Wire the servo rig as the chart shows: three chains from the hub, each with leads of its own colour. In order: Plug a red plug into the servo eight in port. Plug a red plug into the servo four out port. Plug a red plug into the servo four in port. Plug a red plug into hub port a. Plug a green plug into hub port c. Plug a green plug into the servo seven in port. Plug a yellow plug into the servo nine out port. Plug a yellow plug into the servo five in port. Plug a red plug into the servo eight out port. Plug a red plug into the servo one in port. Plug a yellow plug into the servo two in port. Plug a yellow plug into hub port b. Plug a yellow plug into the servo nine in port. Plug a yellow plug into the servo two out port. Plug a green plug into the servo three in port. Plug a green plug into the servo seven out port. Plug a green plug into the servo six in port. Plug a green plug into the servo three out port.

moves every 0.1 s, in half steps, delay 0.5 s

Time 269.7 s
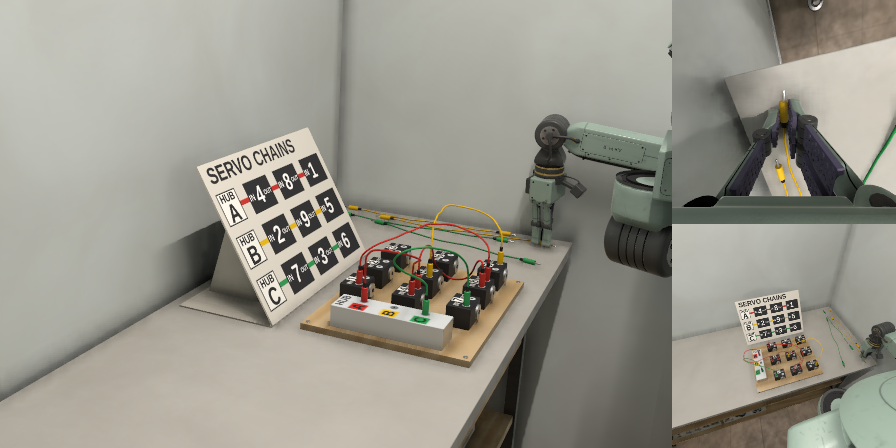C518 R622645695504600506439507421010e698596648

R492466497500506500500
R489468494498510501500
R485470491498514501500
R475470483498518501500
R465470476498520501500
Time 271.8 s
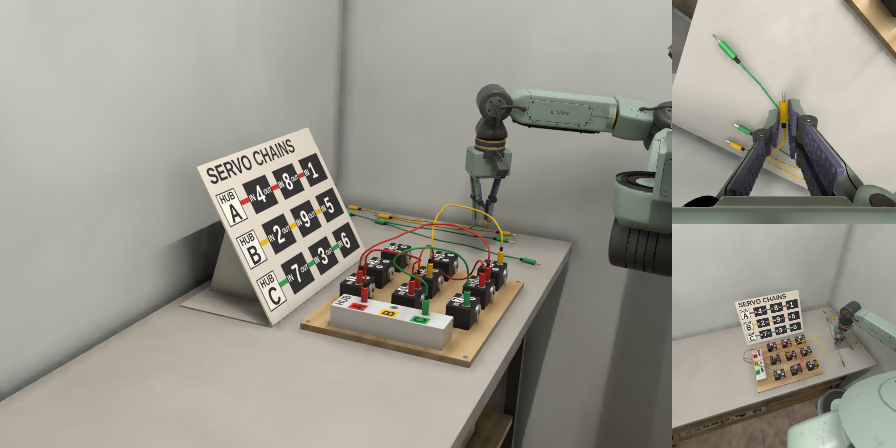C518 R579628676501600508401502488010e667576662

R458524484513528499500
R470520478513526499500
R479518468511520499500e459496501
R483514459508514498500e463512506
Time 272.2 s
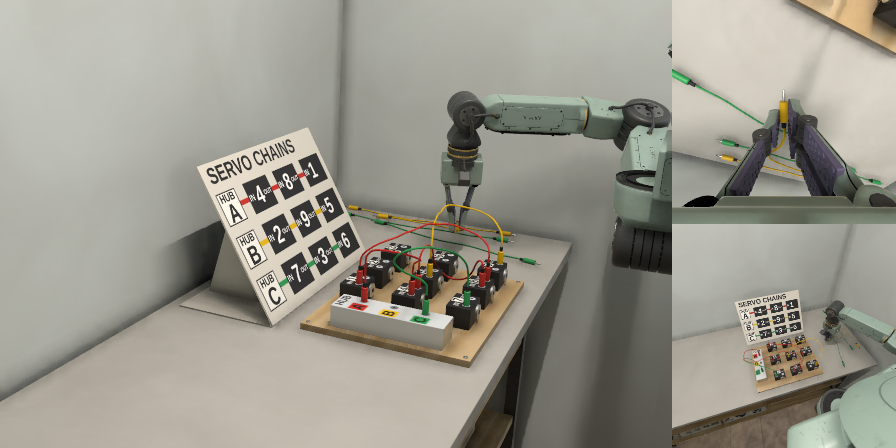C518 R567631673502599514401501510010e656576665

R488512459507510497500e463524510
R488514464507508497500
R489522472
R494524483502502499500
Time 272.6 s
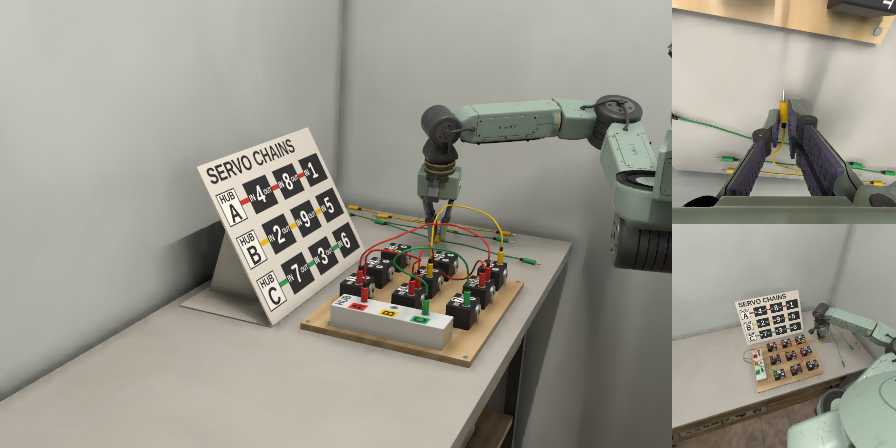C518 R558637670508597522405501532010e643574667

R498516492500502500500
hold
hold
hold
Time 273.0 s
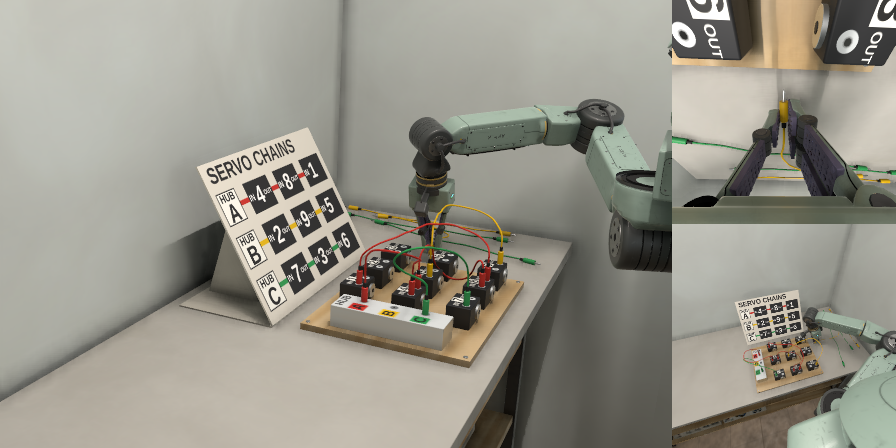C518 R555640662512596527408500540010e634577668

R498502496
R495504494
R494504492502500499500
R497504493
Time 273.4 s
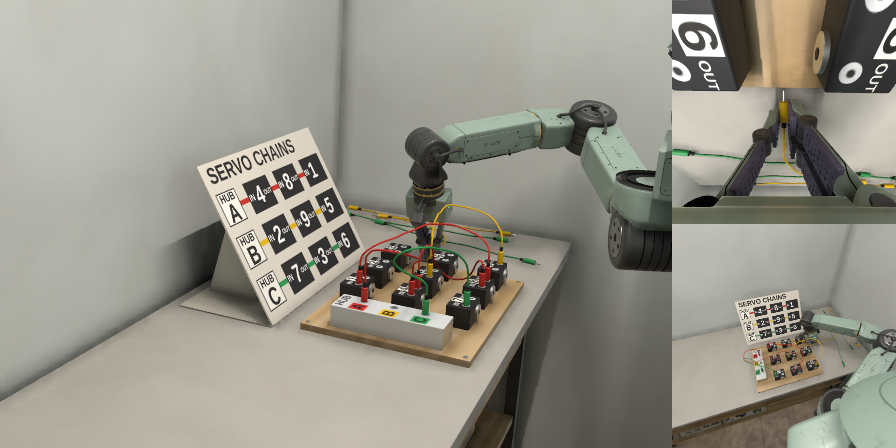C518 R554644659513595528409500542010e632577668

R499502494498500501500
R500500496
R498498496495500503500
R498494496493500503500
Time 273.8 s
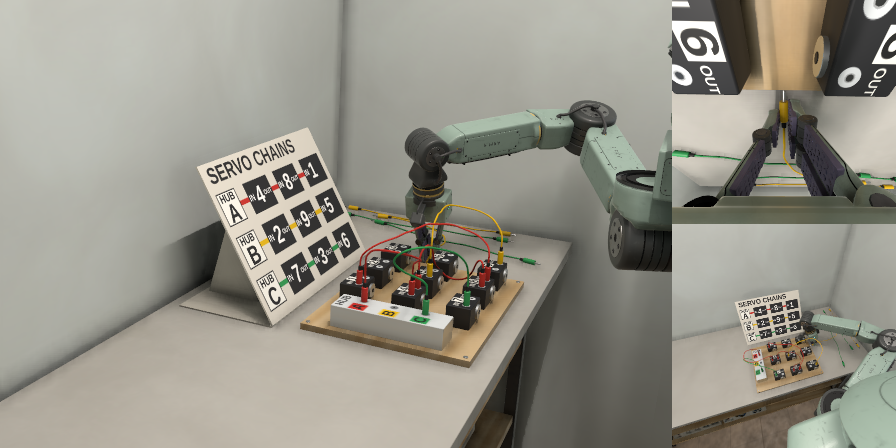C518 R553644658513595528409500541010e632578668

R497492495491500504500
R498490492491500504500
R498492492489500505500
R497492493487500506500
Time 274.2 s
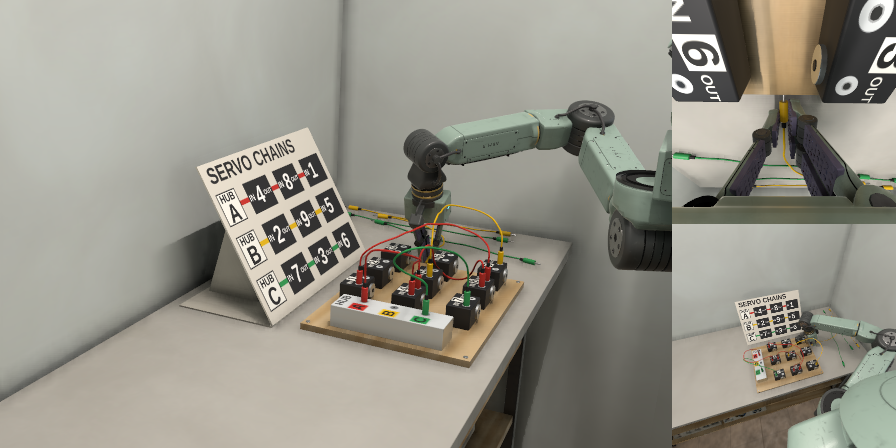C518 R553644658513595528409500542010e631578668

R497492493487500506500
R496492491487498506500
R495494489487498506500
R493496490487500506500
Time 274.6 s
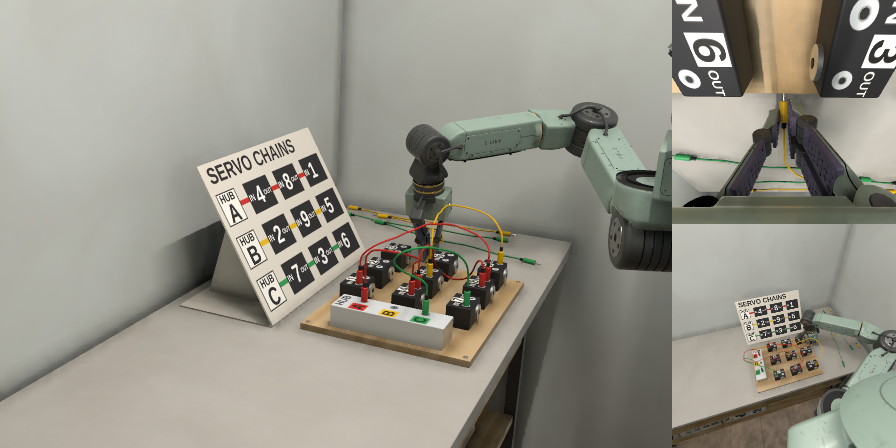C518 R553643657510597523409500542009e633579669

R492498488485500507500
R492498486485500507500
R493502485486500504500
R493506485487500506500
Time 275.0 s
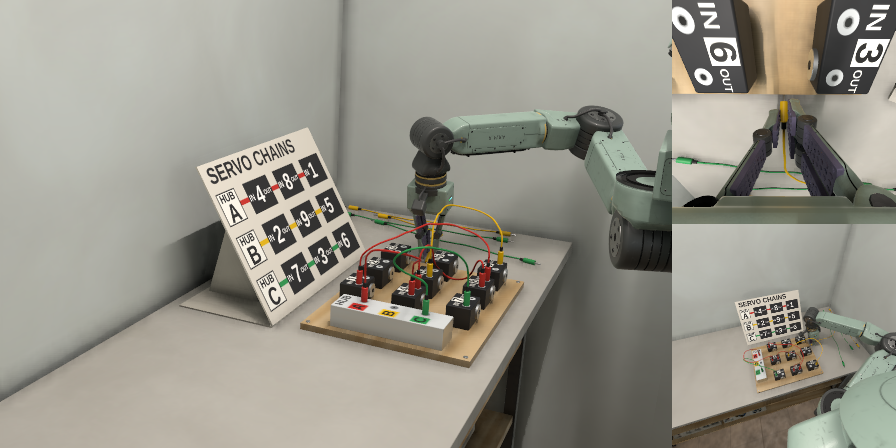C518 R552640656506599515409500542009e636580669

hold
hold
hold
R501512502
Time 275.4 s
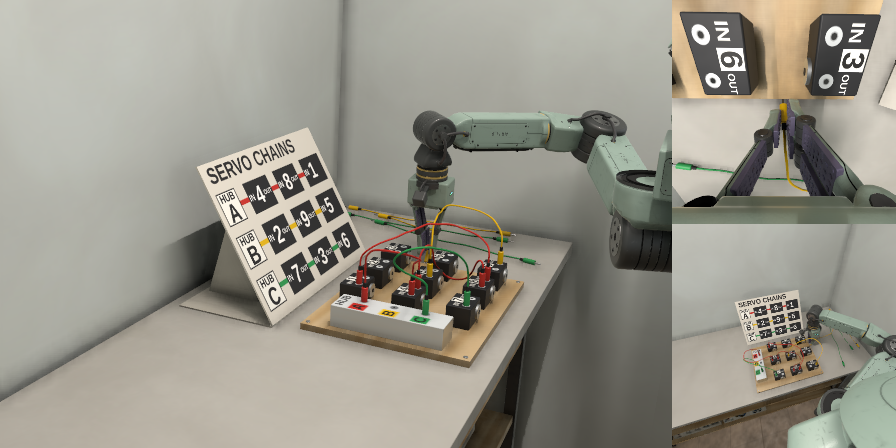C518 R551638654502600505409500542006e638583670

R503512507
R506516513
R507518515
R508522514
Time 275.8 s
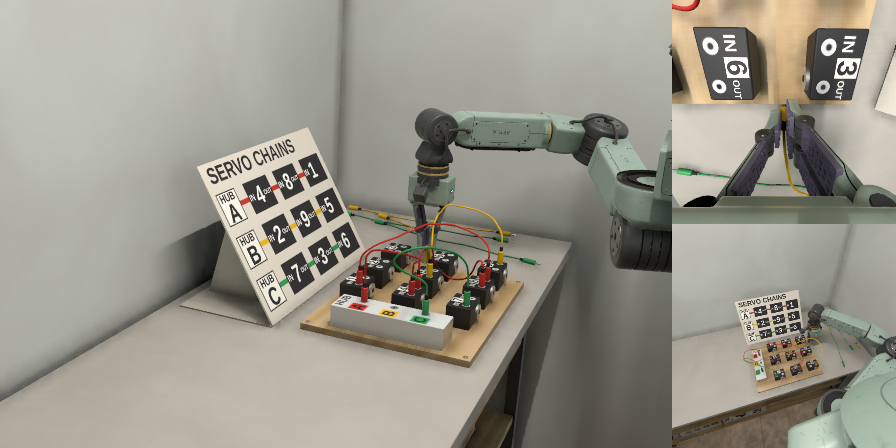C518 R551638653500600502409499542006e639584671

R506522513
R505520511
R502514510500500500518
R503506505
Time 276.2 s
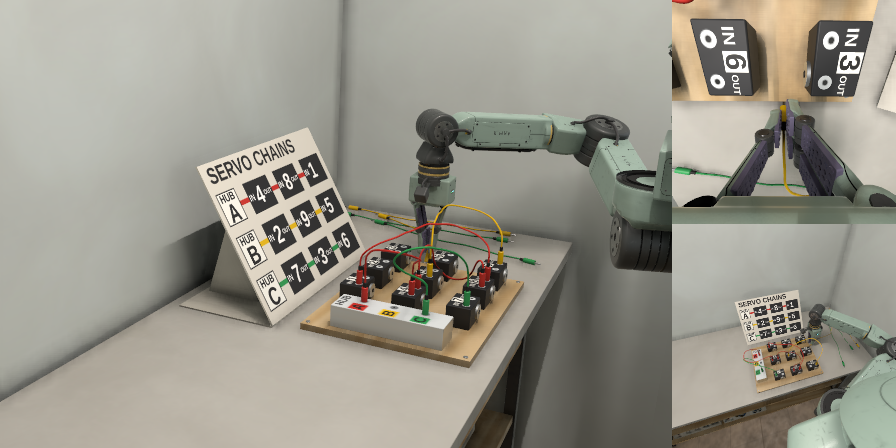C518 R552639655500600501409499542006e640585671

R501502502
hold
hold
hold
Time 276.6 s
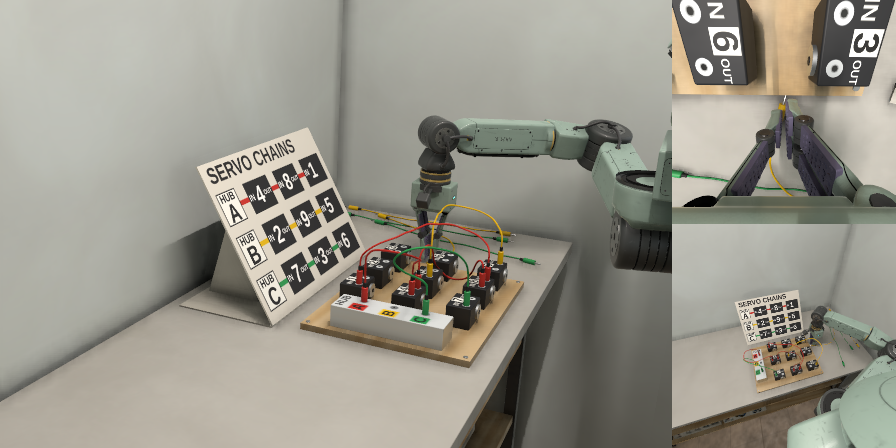C518 R553643657500600500409500542004e642588671

hold
R501496502
R502494504
R501494502
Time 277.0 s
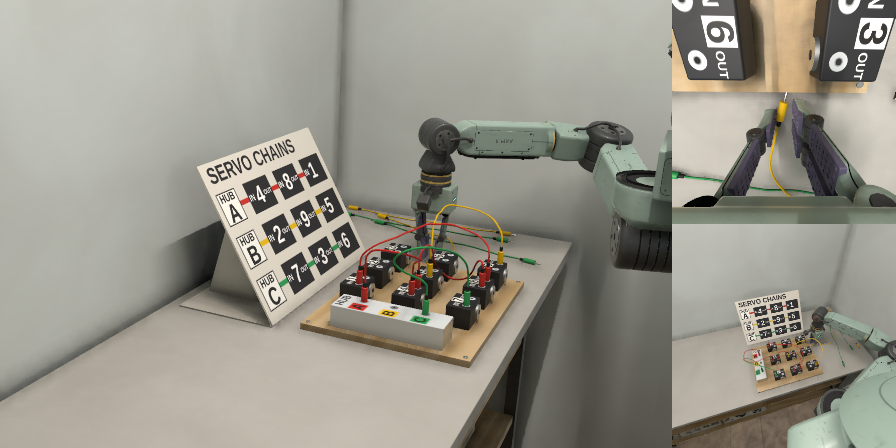C518 R553643658500600500409500542022e643588671

hold
R498500501
hold
R500500500500502500500
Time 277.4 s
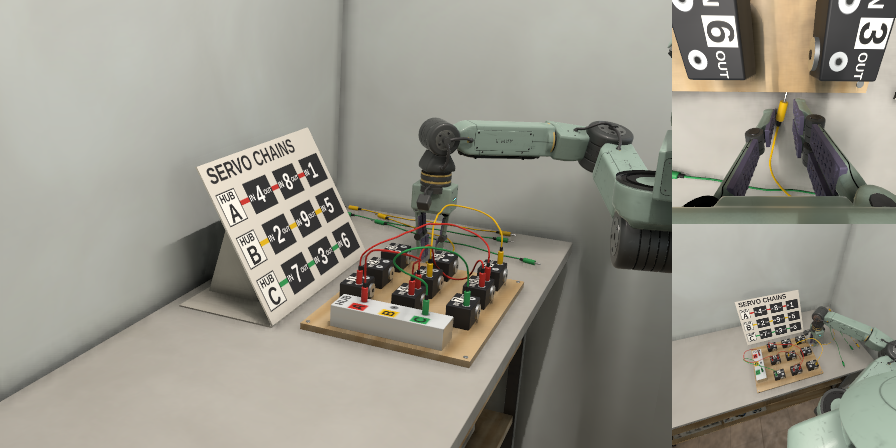C518 R553643658500600500409500542022e643588671

R504498500500512500500
R506498499500522500500
R504500500497522499500
R502504499497518499500
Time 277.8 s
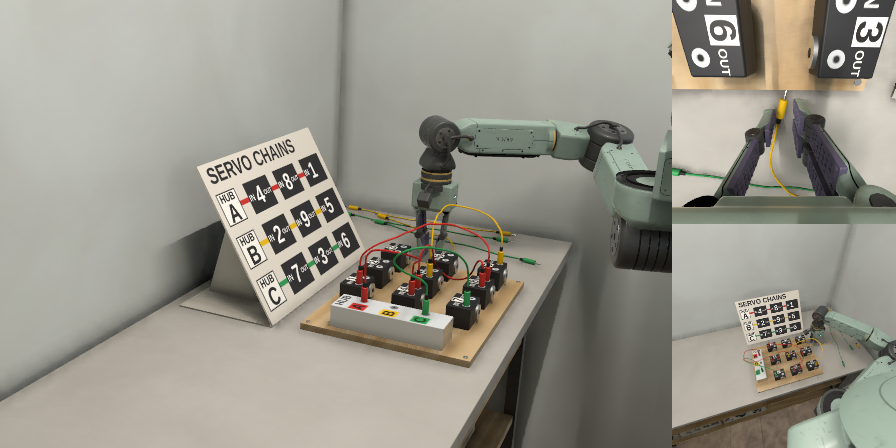C518 R553642659500600500409500542022e643588671

R502514499500510500500
R502524499
R500518500
hold
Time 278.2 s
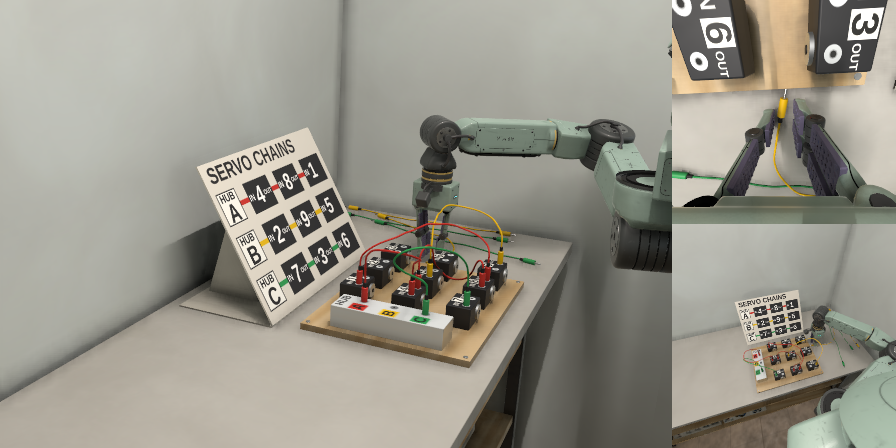C518 R554642659500600500413500549022e644587671

hold
hold
R502500499500500500486
hold
